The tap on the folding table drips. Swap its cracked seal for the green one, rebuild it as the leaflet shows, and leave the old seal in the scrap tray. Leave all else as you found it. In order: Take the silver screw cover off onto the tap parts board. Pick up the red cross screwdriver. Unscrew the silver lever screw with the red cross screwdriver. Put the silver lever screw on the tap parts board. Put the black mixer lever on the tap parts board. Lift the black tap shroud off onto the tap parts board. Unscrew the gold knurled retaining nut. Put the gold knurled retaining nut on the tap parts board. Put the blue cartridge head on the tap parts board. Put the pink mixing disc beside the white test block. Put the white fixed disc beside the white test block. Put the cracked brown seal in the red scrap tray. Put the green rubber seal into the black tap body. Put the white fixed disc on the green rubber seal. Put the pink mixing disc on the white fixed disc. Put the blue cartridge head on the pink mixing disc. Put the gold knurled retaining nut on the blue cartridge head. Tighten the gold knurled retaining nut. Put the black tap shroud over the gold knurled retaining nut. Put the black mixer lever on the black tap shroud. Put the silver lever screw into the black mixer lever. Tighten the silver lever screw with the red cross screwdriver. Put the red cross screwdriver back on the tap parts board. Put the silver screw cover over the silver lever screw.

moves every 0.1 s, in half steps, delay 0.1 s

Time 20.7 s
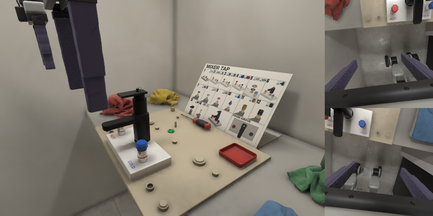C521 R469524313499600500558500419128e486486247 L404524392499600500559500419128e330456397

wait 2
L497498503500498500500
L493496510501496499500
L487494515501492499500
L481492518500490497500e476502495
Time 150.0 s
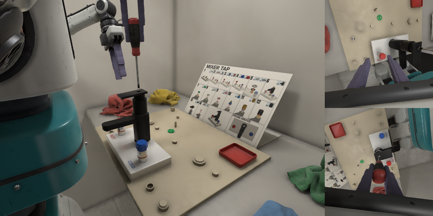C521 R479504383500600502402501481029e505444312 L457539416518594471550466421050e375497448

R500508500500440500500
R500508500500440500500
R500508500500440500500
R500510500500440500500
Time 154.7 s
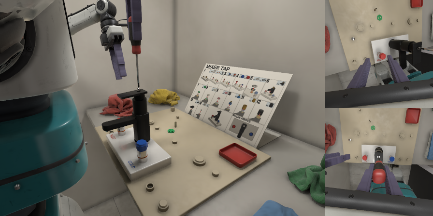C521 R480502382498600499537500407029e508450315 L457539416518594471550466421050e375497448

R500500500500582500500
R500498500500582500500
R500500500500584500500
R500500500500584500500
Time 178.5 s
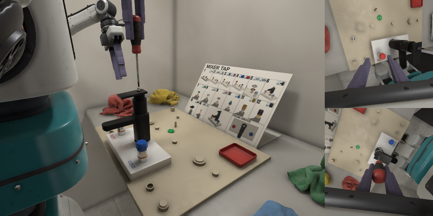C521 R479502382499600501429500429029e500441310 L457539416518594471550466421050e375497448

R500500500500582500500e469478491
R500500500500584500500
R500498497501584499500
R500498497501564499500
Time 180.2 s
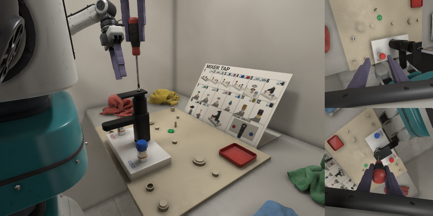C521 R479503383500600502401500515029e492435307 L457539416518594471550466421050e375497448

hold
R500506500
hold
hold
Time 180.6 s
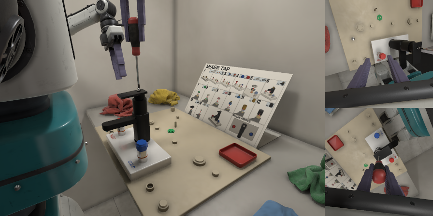C521 R479503382500600502401500515029e492435307 L457539416518594471550466421050e375497448

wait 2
R500508500
hold
R497508500499488499500
R497510500499466499500
R501510501499452501500
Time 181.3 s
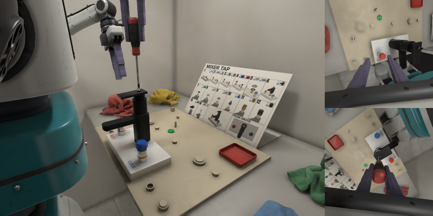C521 R479503383501600502401500512029e492435307 L457539416518594471550466421050e375497448

R501508501499448501500
R500508500500446500500
R499510499500446500500
R501510501499446501500
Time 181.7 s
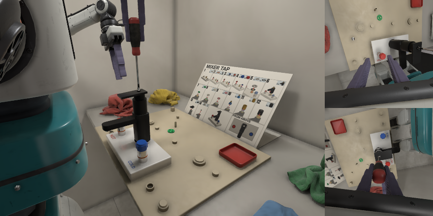C521 R479503383500600502403500474029e496438309 L457539416518594471550466421050e375497448

R503508500499448501500
R500508497500448500500
R499508499500446500500
R497508500499446499500
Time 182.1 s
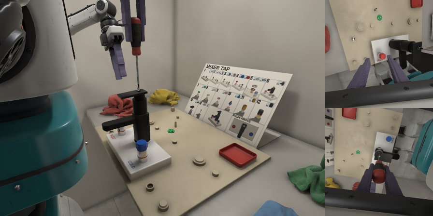C521 R479503382499600502421500439029e501441309 L457539416518594471550466421050e375497448

R500510503497446500500
R503510500499446501500
R499508499500448500500
R500508500500448500500
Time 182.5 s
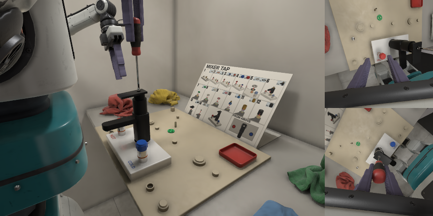C521 R479503382499600501452500412029e504444312 L457539416518594471550466421050e375497448

R501508501499446501500
R503510500499446501500
R501508499500446500500
R500508500500446500500
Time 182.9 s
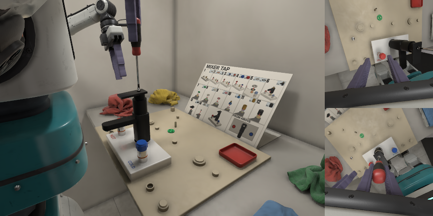C521 R479503382498600500490500401029e507448313 L457539416518594471550466421050e375497448

R497508500499448499500
R499508501499448499500
R499508499500446500500
R501508501499446501500
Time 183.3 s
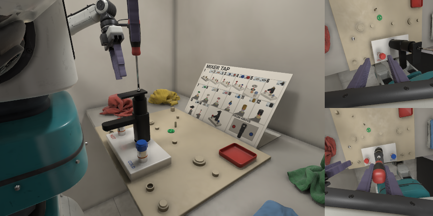C521 R479503382499600500529500404029e509451315 L457539416518594471550466421050e375497448

R503508500499446501500
R501508501499446501500
R500510500500448500500
R499508499500448500500
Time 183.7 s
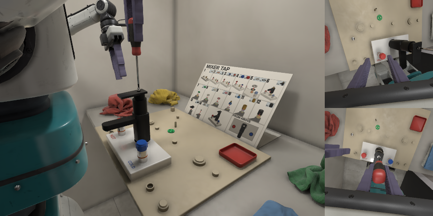C521 R480503382499600499565500424029e511454317 L457539416518594471550466421050e375497448

R500508497500446500500
R500508497500446500500
R500508503497446500500
R500508503497446500500
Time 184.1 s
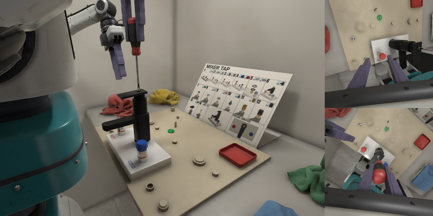C521 R480503382499600500589501455029e513457318 L457539416518594471550466421050e375497448

R501508499500448500500
R500504497500462500500
R500498500
R503496500499502501500
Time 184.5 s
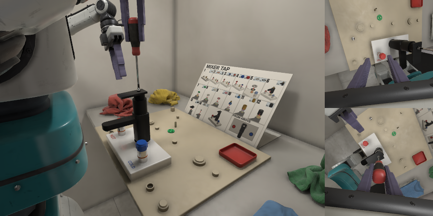C521 R480503382500600499599500489029e513460319 L457539416518594471550466421050e375497448

R500498500500508500500
R500498500500508500500
R500496500
R500496500
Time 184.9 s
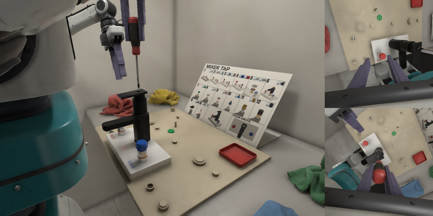C521 R480503382499600499599500485029e513459319 L457539416518594471550466421050e375497448

R500496500
R500496500
hold
hold
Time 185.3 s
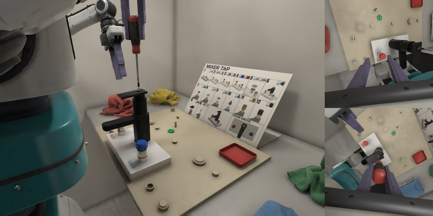C521 R480502382499600498599501485029e512459320 L457539416518594471550466421050e375497448

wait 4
Re496490496
R500500500500520500500e492478489
R500498500500554500500e492474486
R499498499500576500500e490478487
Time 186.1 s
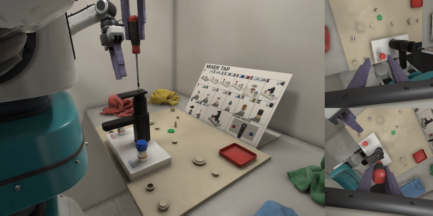C521 R480502382499600498598500479029e512457318 L457539416518594471550466421050e375497448

R499498499500582500500e492480489
R499498501500582500500e492482489
R500500503500582500500e490480490
R500500503500582500500e489480488
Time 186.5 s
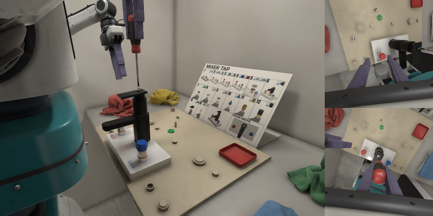C521 R480502382499600499568500427029e509452316 L457539416518594471550466421050e375497448

R500500500500584500500e488480487
R500500500500584500500
R501498501500582500500
R501498501500582500500
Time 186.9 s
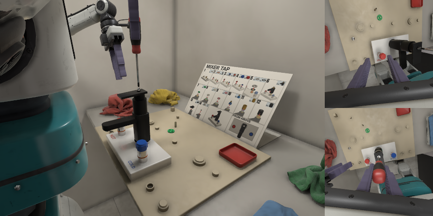C521 R479502382498600500511500401029e507448314 L457539416518594471550466421050e375497448

R500500500500584500500
R499500499501584499500e481474485
R499498499501582499500e478476485
R500498500500582500500e485484490
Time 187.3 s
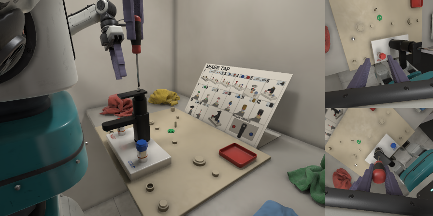C521 R479502382499600501449500414029e503443311 L457539416518594471550466421050e375497448

R501500501500584500500
R501500499500584500500
R501500499500582500500
R501500501500582500500
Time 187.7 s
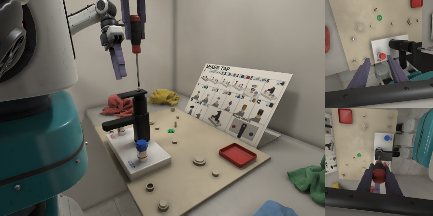C521 R479502382500600501408500461029e499440309 L457539416518594471550466421050e375497448

R501500501500584500500e468480492
R499498499501564499500
R499498496501530499500
hold
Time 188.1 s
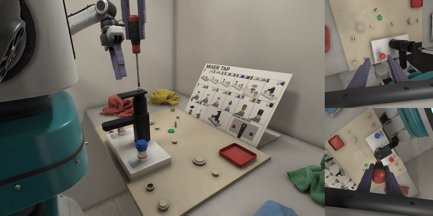C521 R479502383501600502402500518029e493436308 L457539416518594471550466421050e375497448

hold
hold
hold
hold
R499500501
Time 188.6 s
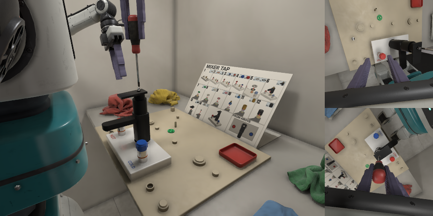C521 R479502382501600502402500522029e493435307 L457539416518594471550466421050e375497448

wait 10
R500500500
hold
hold
hold
hold
hold
hold
hold
R500502500
R500504500
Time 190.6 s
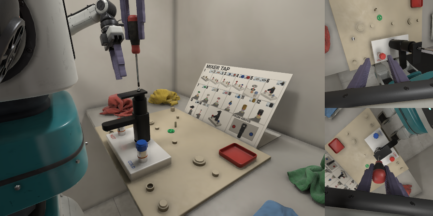C521 R479502383501600502402500521029e493435307 L457539416518594471550466421050e375497448

R501504499
R501504499
R500506500
R500506500
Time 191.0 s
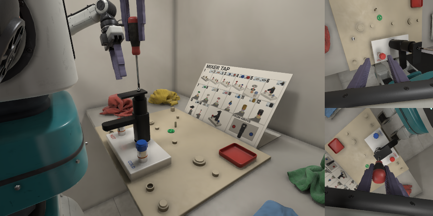C521 R479503382501600502402500521029e494436307 L457539416518594471550466421050e375497448

R500506500
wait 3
R500504500
hold
hold
R500506500
R500508500
hold
R500508503497488500500
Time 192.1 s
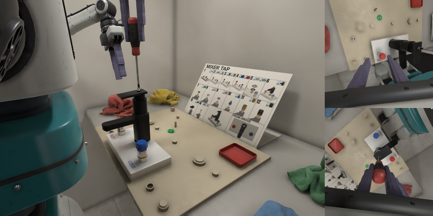C521 R479503382501600502402500522029e494436307 L457539416518594471550466421050e375497448

R500508503497468500500
R500508500500452500500
R500508500500448500500
R501508499500448500500
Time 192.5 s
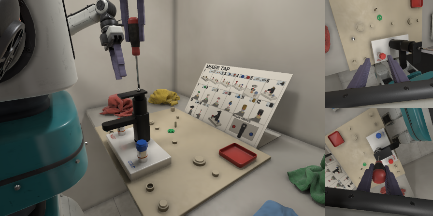C521 R479503383501600502400501501029e496437308 L457539416518594471550466421050e375497448

R501508501499446501500
R503510500499446501500
R501508499500446500500
R500508500500446500500
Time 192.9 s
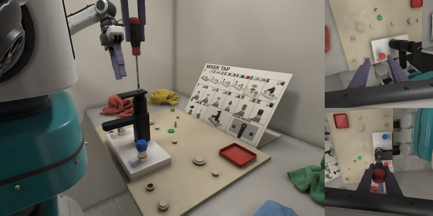C521 R479503382499600502408500462029e501441310 L457539416518594471550466421050e375497448

R499508501499446499500
R499510501499448499500
R501508499500448500500
R501508499500446500500
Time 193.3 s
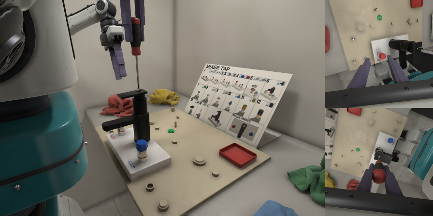C521 R479503382499600501430501429029e504444311 L457539416518594471550466421050e375497448

R501508501499446501500
R501508501499446501500
R500508500500446500500
R500510500500448500500
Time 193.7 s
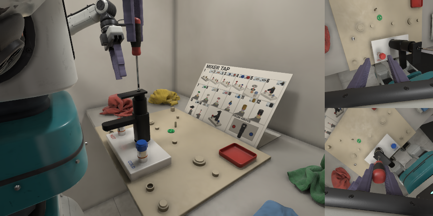C521 R479503382498600501464500407029e507447313 L457539416518594471550466421050e375497448

R500508500500448500500
R500508500500446500500
R501508499500446500500
R501508499500446500500
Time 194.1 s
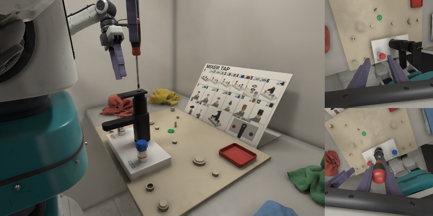C521 R479503382498600501503501400029e509450314 L457539416518594471550466421050e375497448

R501508501499448501500
R500508503497448500500
R499508501499446499500
R500508500500446500500
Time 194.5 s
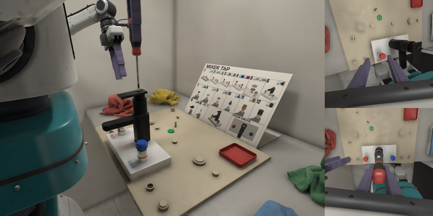C521 R480503382498600500541500409029e511454316 L457539416518594471550466421050e375497448

R499508499500446500500
R500508500500446500500
R501508501499446501500
R501508501499448501500
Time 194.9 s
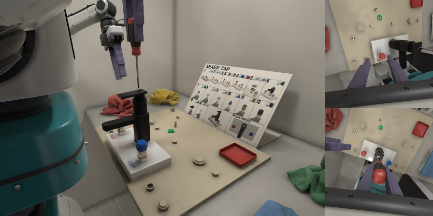C521 R480503382499600500574501433029e512457318 L457539416518594471550466421050e375497448

R500508500500448500500
R500508500500446500500
R500508500500446500500
R499504501499460499500
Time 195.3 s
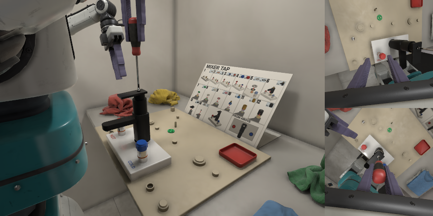C521 R480503382499600499594501467029e513460319 L457539416518594471550466421050e375497448

R497498500499486499500
R501496499500504500500
R500498500500508500500
R500498500500506500500
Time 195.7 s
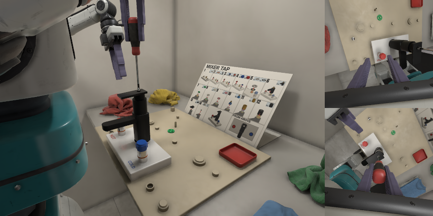C521 R480503382500600498598500481029e513460320 L457539416518594471550466421050e375497448

R500496500
R500494500
hold
R499496499
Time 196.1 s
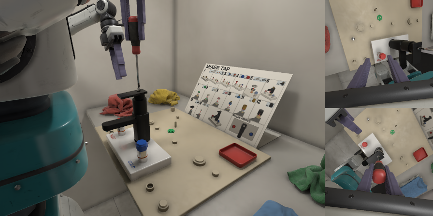C521 R480502382500600498598500478029e513460320 L457539416518594471550466421050e375497448

hold
hold
hold
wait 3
Re499492496
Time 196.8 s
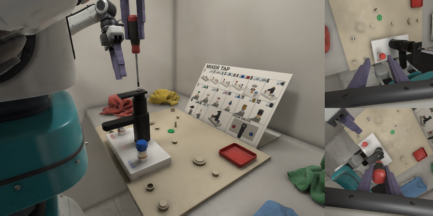C521 R480502382500600499598500478029e513460320 L457539416518594471550466421050e375497448

R500500500500518500500e492474486
R500500500500554500500e484456474
R500498500500576500500e484462477
R500498500500582500500e488474484
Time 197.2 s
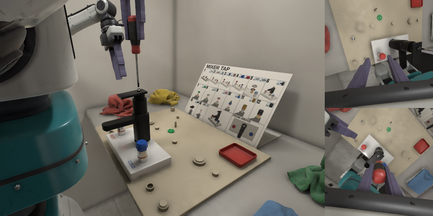C521 R480502382499600498588500453029e511454317 L457539416518594471550466421050e375497448

R501500501500584500500e490480487
R501500499501584501500e490480487
R501498499501582501500e489480486
R500498500500582500500
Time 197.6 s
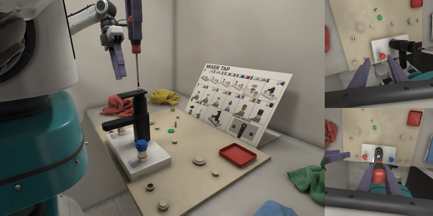C521 R480502381498600500543500410029e508449314 L457539416518594471550466421050e375497448

R499498501500584500500
R499500501500584500500
R501500501500582500500e480478488
R500500500500582500500e478476488
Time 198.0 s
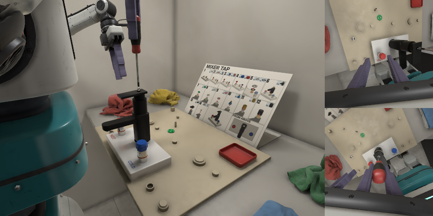C521 R479502382498600501480500402029e505445312 L457539416518594471550466421050e375497448

R499498501500582500500e485484493
R501500501500582500500e486486494
R503500500500584500500e482484493
R501500499500584500500e478482491
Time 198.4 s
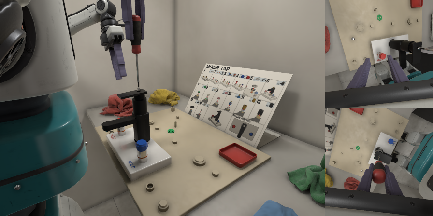C521 R479502382499600501426500433029e501441310 L457539416518594471550466421050e375497448

R499500499501584499500
R497498500500582497500
R500498500500582500500
R501498501500584500500
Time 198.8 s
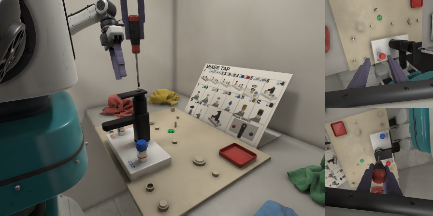C521 R479502382501600502400501491029e495437308 L457539416518594471550466421050e375497448

R501500501500564500500e472486497
R500500500500530500500
hold
hold
